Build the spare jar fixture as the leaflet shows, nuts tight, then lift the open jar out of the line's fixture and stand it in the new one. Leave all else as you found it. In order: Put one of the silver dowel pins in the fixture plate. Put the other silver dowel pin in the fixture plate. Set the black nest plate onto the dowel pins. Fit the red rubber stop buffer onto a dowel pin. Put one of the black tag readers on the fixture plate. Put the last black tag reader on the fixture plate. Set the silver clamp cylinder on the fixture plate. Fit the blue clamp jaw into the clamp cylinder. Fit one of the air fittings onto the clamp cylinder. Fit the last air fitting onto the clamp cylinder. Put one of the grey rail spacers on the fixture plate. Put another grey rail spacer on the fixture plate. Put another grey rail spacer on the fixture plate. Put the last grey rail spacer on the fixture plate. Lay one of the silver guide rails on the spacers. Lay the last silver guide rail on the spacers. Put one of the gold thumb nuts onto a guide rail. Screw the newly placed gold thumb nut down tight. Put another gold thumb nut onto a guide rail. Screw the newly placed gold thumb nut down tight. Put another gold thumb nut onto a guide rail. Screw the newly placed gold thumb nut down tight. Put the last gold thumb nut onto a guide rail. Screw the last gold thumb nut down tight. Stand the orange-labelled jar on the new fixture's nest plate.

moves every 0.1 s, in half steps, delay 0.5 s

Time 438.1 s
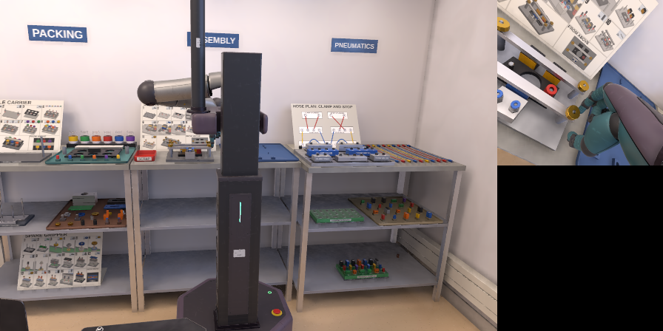C515 R458600726500600500485500599018t515523624i515571625m506543574r490541566l478539560e402532643

R484498433t511510500
R523498443t506508500
R549498473t500501500
R563500496t498499500
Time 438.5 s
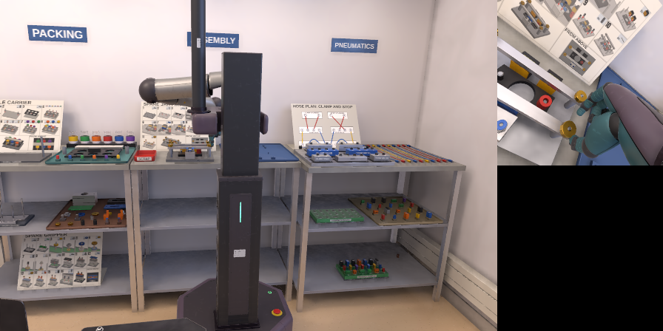C515 R452601730501600500485500599024t507517624i515570625m506543574r490541566l478539560e401528640

R570500507
R551500536i499493499e502534567
R516500565i500491499
R479500555i500497500
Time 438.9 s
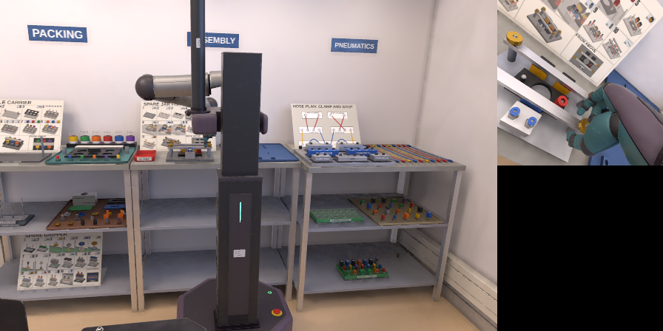C515 R449600723500600500485500599017t517525624i515571625m506543574r490541566l478539560e402527632

R458500526i500499500
R443498501i500501500
R435498490
R454498458t508505500
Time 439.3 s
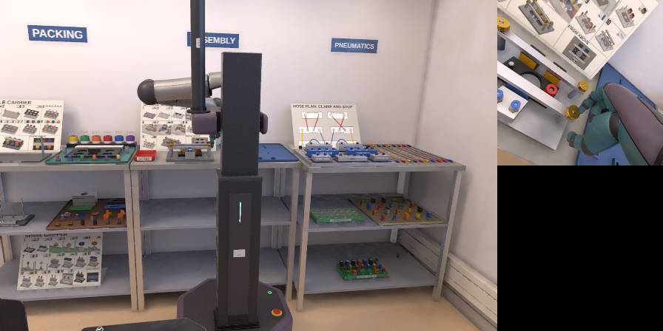C515 R458600726500600500485500599018t515524624i515571625m506543574r490541566l478539560e402532642

R484498433t511510500
R523498443t506508499
R549498473t500501500
R563500498
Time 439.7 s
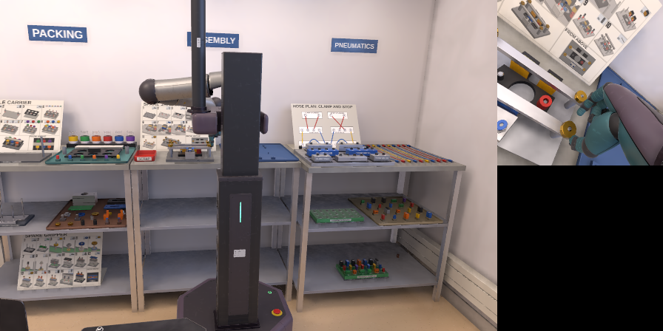C515 R452601730501600500485500599024t507517624i515570625m506543574r490541566l478539560e401529640

R570500507e500530563
R551500536t499499500i499493499e500516577
R516500565i500490499
R479498555i500497500
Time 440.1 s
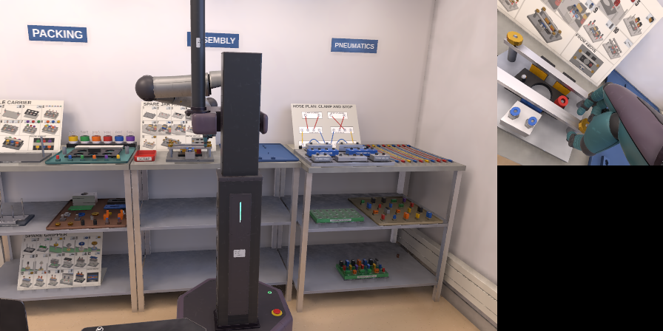C515 R449600723500600500485500599017t518525624i515571625m506543574r490541566l478539560e402528632

R458500526
R443498501i500501500
R435498490
R454498458t509504500
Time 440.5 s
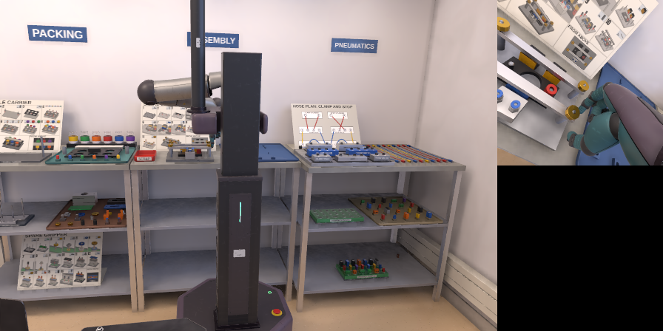C515 R458600726500600500485500599018t516524624i515571625m506543574r490541566l478539560e402532643

R479498430t513509500
R505498432t508509500
R511498453t501502500
Rt498499500
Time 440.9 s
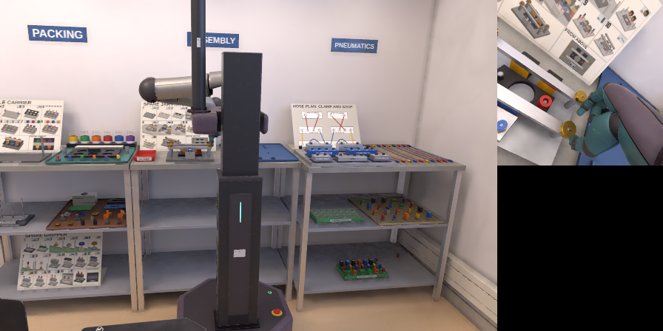C515 R452601731501600500485500599023t506518624i515570625m506543574r490541566l478539560e401528641

hold
R502500498t498499500
hold
R506500501
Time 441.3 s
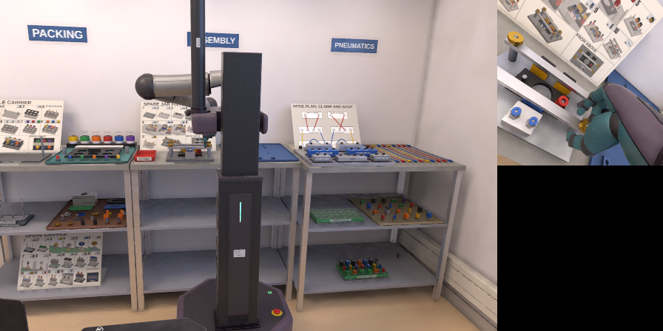C515 R448600722500600500485500599017t518525624i515570625m506543574r490541566l478539560e402525630

R521500509
R538500518
R558498517
R572498517i498503501e500546563
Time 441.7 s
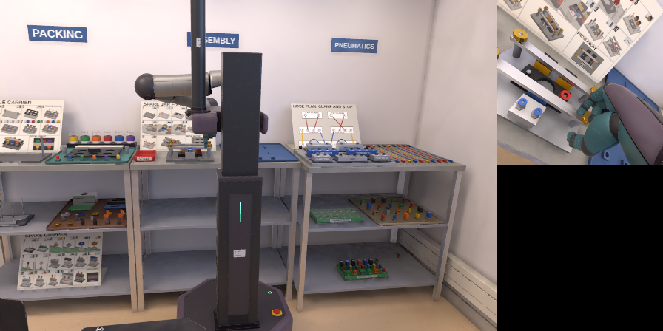C515 R448600720500600500485500599018t515523624i515570625m506543574r490541566l478539560e402525629

R564498544i497506501
R545498572i495505500
R495500558i496495499
R456500524i499498500
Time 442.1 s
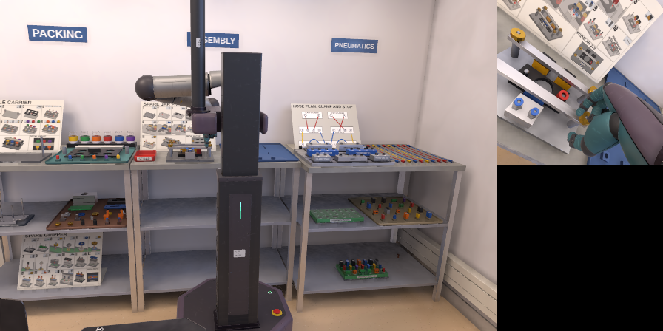C515 R450601722499600500483500599016t515523624i518566625m506543574r490541566l478539560e401528633

R438498498i500498500
R435498488
R454498458t509501501
R480500430t516505501e505490414
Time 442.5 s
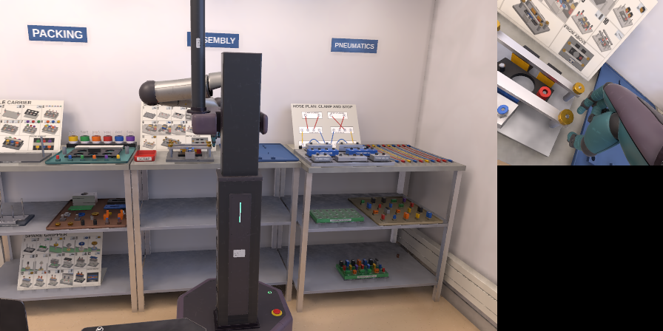C515 R457601731500600500485500599019t515523624i515573625m506543574r490541566l478539560e402532645

R519498442t513509500e506514448
R547498473t502503500e502528498
R563498498t498500500
R568500505500498500500
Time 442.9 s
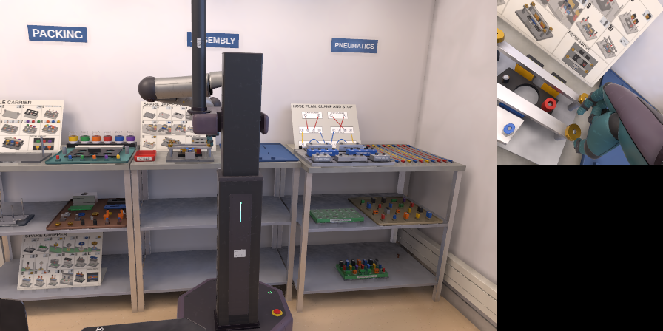C515 R449601729500600500485500599026t508516624i515571626m506543574r490541566l478539560e401527638

R545498513500480498500i498497499
R499498520500456500500i499490499
R472496522500438500500i500492499
R477500515500432500500
